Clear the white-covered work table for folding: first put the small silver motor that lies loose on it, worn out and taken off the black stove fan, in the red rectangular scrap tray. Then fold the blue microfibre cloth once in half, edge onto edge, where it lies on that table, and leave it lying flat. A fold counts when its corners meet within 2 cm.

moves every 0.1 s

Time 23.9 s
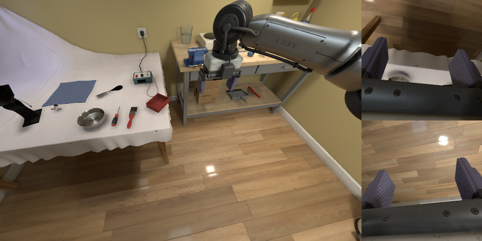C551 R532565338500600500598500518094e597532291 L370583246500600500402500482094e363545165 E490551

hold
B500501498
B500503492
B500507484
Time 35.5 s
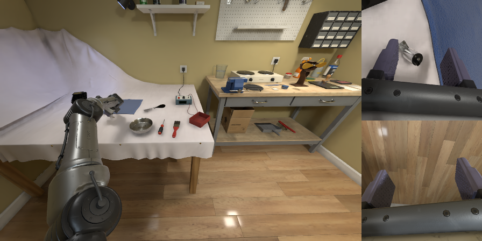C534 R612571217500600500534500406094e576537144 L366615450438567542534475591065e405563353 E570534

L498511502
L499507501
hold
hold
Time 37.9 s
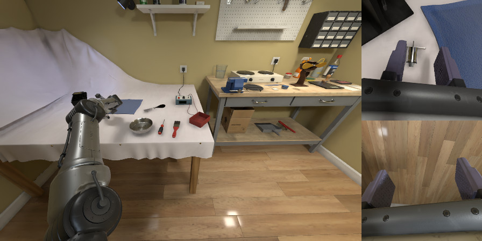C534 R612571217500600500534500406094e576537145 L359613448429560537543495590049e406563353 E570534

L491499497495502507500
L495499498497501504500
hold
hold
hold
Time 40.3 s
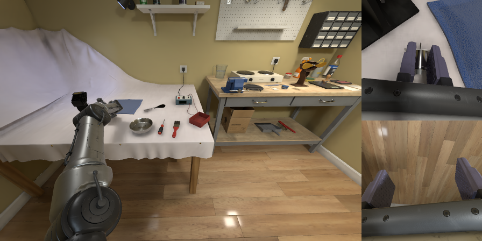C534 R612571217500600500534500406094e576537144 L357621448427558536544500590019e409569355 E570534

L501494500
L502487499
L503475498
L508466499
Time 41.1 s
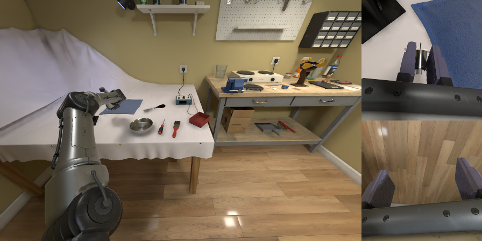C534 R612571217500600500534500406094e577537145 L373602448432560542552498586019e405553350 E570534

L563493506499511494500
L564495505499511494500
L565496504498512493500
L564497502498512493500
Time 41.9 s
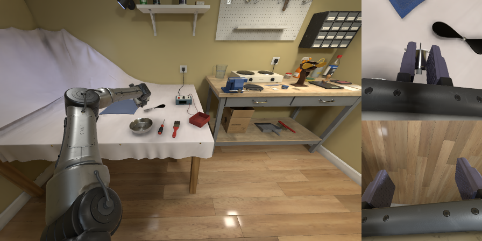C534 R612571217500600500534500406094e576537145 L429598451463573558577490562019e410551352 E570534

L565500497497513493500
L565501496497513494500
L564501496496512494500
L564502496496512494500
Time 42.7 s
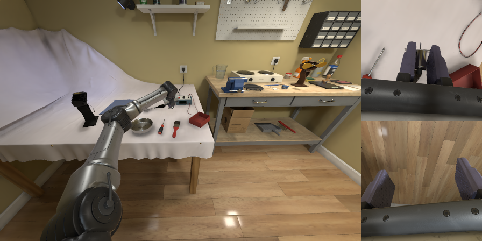C534 R612571217500600500534500406094e577537145 L486599447500584555593480530019e431580364 E570534

L564503492497512495500e553534506
L565501491497512496500e553521502
L564504489497511497500
L561503488498511498500
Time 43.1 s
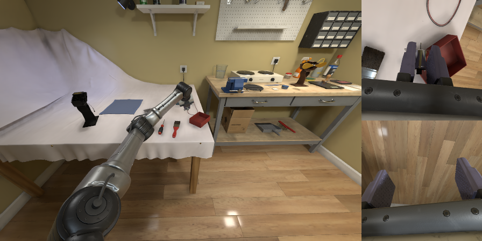C534 R612571217500600500534500406094e576537145 L515600442514586549596476515019e455591366 E570534

L553503489498510498500
L543502491499507498500
L529502494500505499500
L517502496500503500500
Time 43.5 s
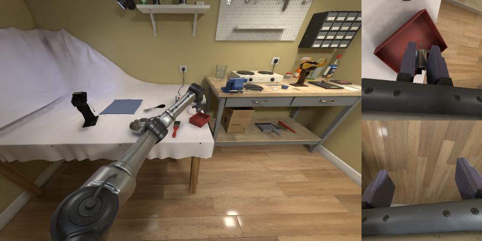C534 R612571217500600500534500406094e576537145 L534601438522586545596474504019e470591364 E570534

L507500498
L502500500
hold
hold
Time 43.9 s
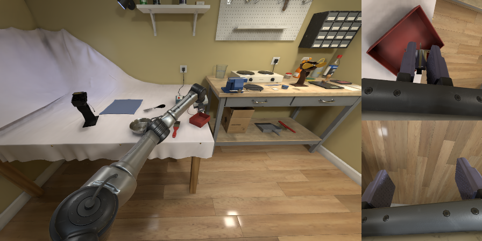C534 R612571217500600500534500406094e576537145 L536601438522587545596474503019e472591364 E570534

L500504499
L501509499
L501517500
L502522499
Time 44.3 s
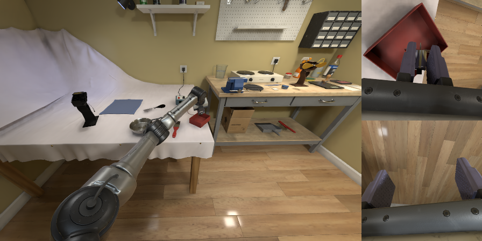C534 R612571217500600500534500406094e576537144 L536607438522587545596474503019e471593363 E570534

L502522499
L501520499
L500518500
L500515500
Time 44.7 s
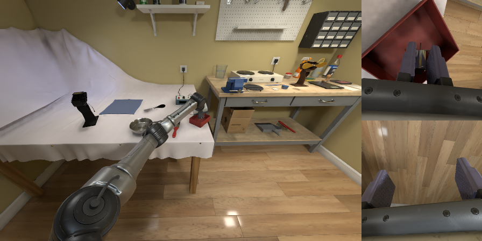C534 R612571217500600500534500406094e576537145 L537616438522586545596474503019e469597363 E570534

L500512500
L500509500499500500522
L500505500
hold
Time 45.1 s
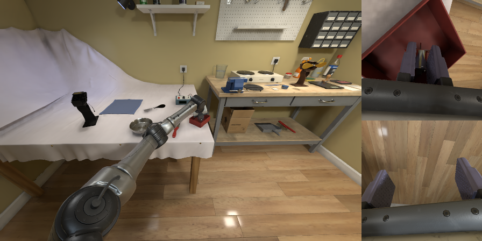C534 R612571217500600500534500406094e576537145 L537619438522587544596474503019e469599363 E570534

hold
hold
hold
hold
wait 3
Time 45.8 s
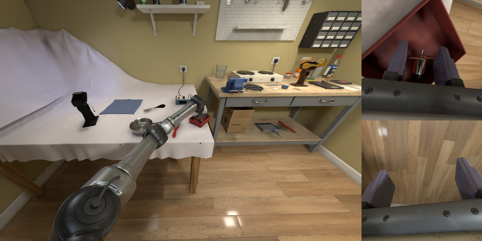C534 R612571217500600500534500406094e576537144 L537619438522587544596474503041e469599363 E570534

L500494500
L500487500
L500476500
L499467501501500500500
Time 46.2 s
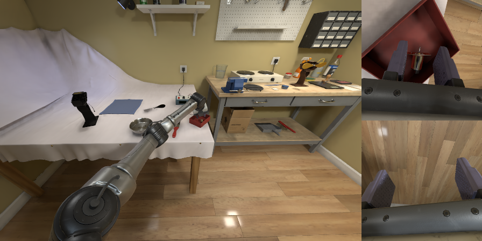C534 R612571217500600500534500406094e576537145 L537613437522587544596474503041e470596363 E570534

L492461503
L482462505502500501500
L465472509505500503500
L449484512507500504500
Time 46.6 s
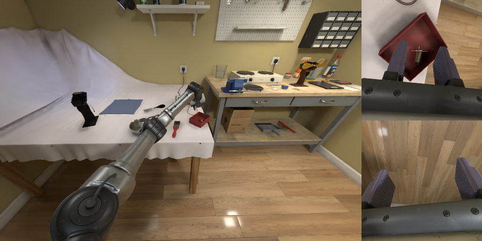C534 R612571217500600500534500406094e576538144 L529598440520585548597476502041e465591365 E570534

L441492514507499505500
L440496514507499505500
L441498514507499505500
L440499513507499506514
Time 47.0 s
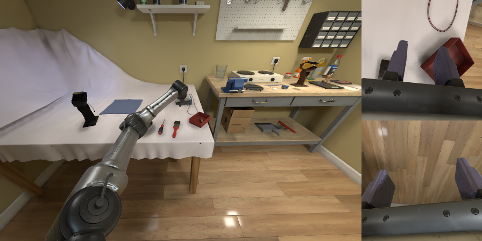C534 R612571217500600500534500406094e576537144 L506596445514581556598482501041e441586365 E570534

L440500511507500506500
L442501510507500506518e448438484
L441503510506499506500e462444482
L439505510505499506500
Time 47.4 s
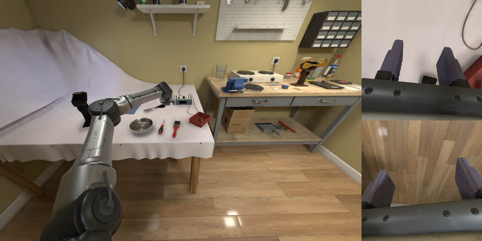C534 R612571217500600500534500406094e577537144 L480596450506575565600491500053e419563359 E570534

L439507508505498506500
L441509509504496505500
L446514517502496503500
L453518526501497502500
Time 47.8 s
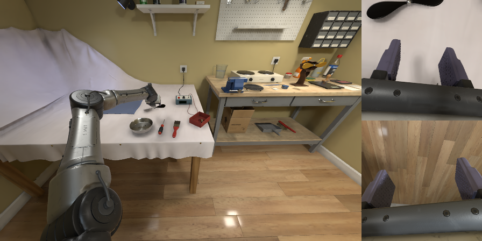C534 R612571217500600500534500406094e577537145 L450600456497571570600499505059e411553354 E570534

L466519529
L477517528
L486513520
L492508513
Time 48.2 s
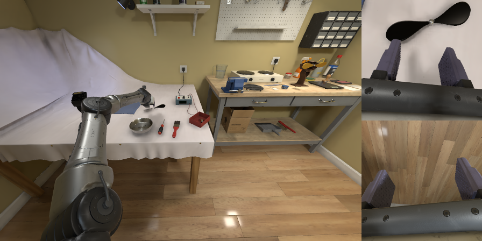C534 R612571217500600500534500406094e576537144 L438607467496571571600500506059e415562358 E570534

L497504506
hold
hold
hold
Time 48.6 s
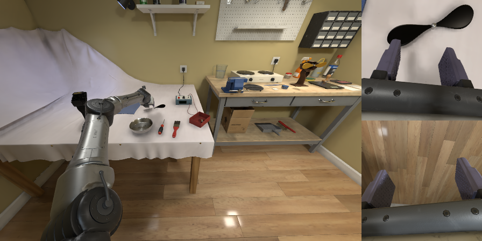C534 R612571217500600500534500406094e576537145 L437608469496571571600500506059e416564358 E570534

B494502500
B483505500
B471509500
B460514500
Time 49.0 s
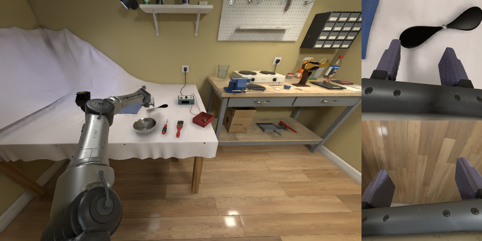C534 R601572216500600500533500406094e567539144 L430610470497571571600500505059e410566360 E570534

B452517500
B445518500
B442519499
B441520499
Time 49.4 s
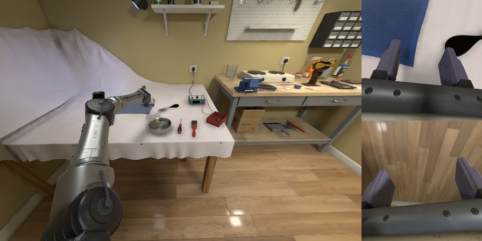C534 R606572215500600500532500405094e569539143 L437610470497571571600500504059e414565360 E570534

B442520500
B446518500
B452516500
B461513500
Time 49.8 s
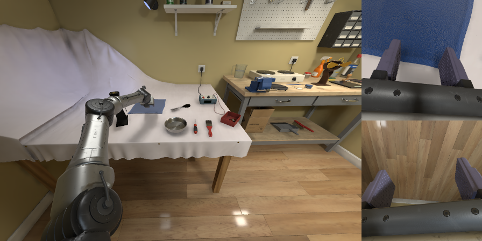C534 R604570218500600500534500406094e572536145 L431607470496571571600500506059e413563360 E570534

B471510500
B483506499
hold
hold
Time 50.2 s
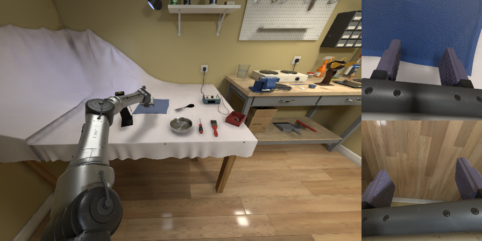C534 R610571211500600500534500406094e574537138 L437608464496571571600500505059e416564353 E570534

hold
hold
hold
hold
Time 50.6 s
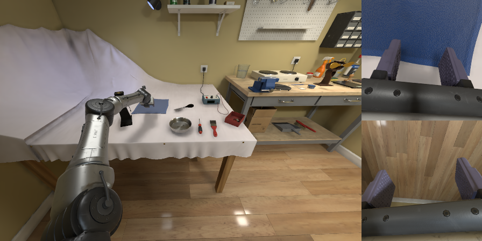C534 R610571211500600500534500406094e574537139 L437608464496571571600500506059e415564353 E570534

hold
hold
hold
hold
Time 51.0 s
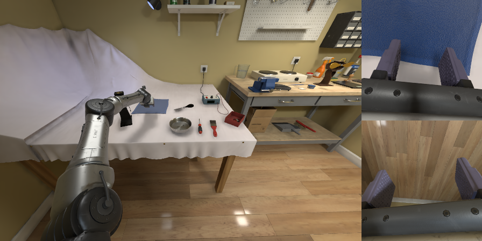C534 R610571211500600500534500406094e574537139 L437608464496571571600500506059e415564353 E570534

L498504501
L497509503
L494516506
L491521508
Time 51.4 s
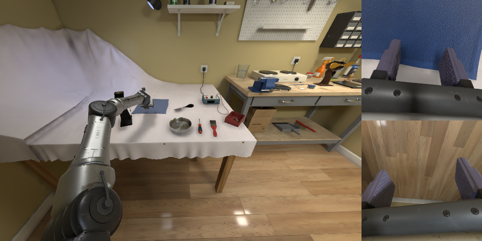C534 R610570211500600500534500406094e574537139 L435613466496571571600500506059e417566354 E570534

L493522506
L496518504
L497514502
L499510501
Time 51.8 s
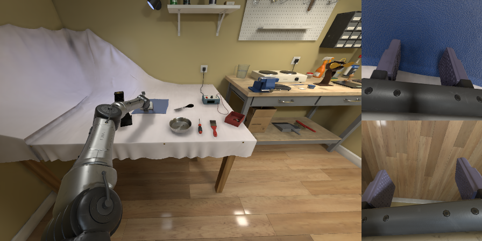C534 R610570211500600500534500406094e574537139 L433621467496571571600500505059e419571356 E570534

L500505500
hold
hold
hold
L500502500
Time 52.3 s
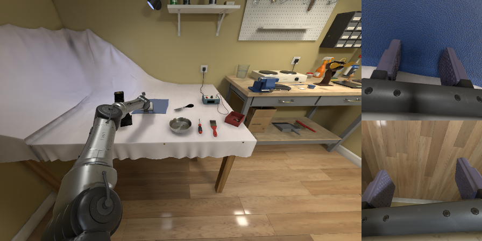C534 R610570211500600500534500406094e574537139 L433622467496571571600500506059e420572356 E570534

L500503500
hold
L500501500
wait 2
L504501499500499500500
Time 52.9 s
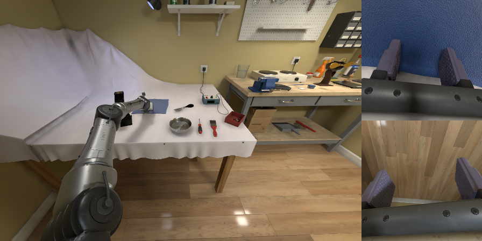C534 R610571211500600500534500406094e574537139 L433622467496571571600500506059e420572356 E570534

L509501498
L514502494499498500500
L516502489498498500500
L515501484497498499500
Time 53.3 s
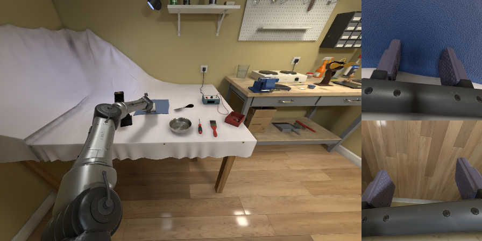C534 R610571211500600500534500406094e574537138 L439622464494572569600500509059e419570356 E570534

L513502479497497499500
L512502475497497500500
L511502472496498500500
L510502469495498499500
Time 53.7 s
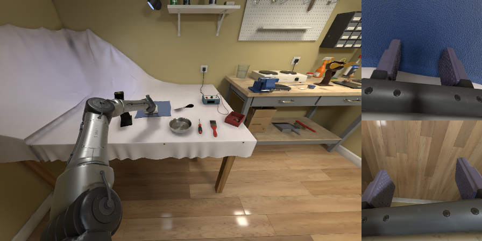C534 R610571211500600500534500406094e574537138 L443622454492574566599500512059e415562353 E570534

L509502467494497499500
L508502465494498499500
L506502465495499499500
L505502464495500499500
